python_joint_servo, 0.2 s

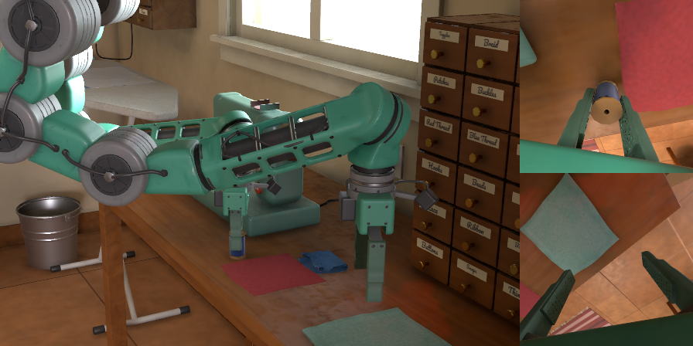R joints 9 -22 77 54 126 139 118, 456 -307 170, 0 0 -100, 0 -100 0, 104. L joints -14 -40 25 113 138 122 149, 260 172 24, 0 1 -100, -6 -100 -1, 34. Torso joints 397. Base. Camera 266 -1377 659, 3 96 -29, 100 -3 0
right.servo_j([0.154, -0.389, 1.348, 0.937, 2.207, 2.434, 2.054])
right.gripper.move(0.104)
left.servo_j([-0.247, -0.700, 0.441, 1.973, 2.402, 2.129, 2.594])
left.gripper.move(0.034)
torso.move(0.397)
base.move(0.000, 0.000, 0.000)

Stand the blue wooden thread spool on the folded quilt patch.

left.gripper.move(0.024)
